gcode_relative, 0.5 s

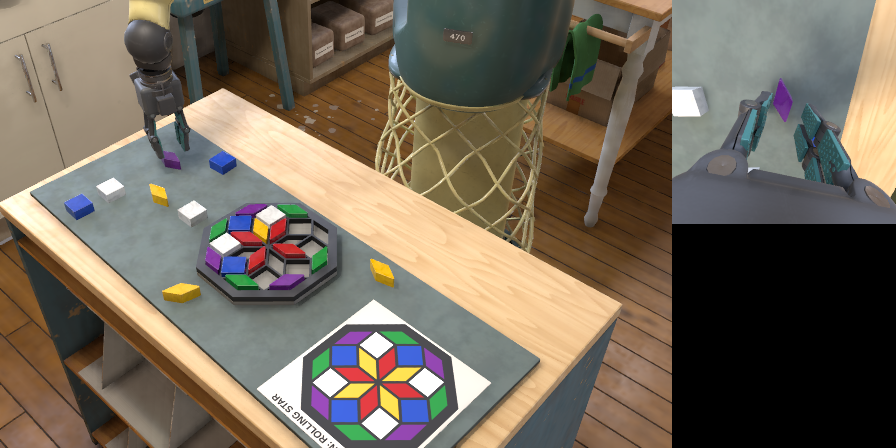R 531 -520 72, 0 2 -100, -72 69 1, 42. Base. Camera 1649 228 987, -71 -25 -66, -32 95 -1

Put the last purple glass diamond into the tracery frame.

G91 G1 X-4.1 Y-6.6 Z-2.7 A-0.2 B-0.3 C0.8 S41.7
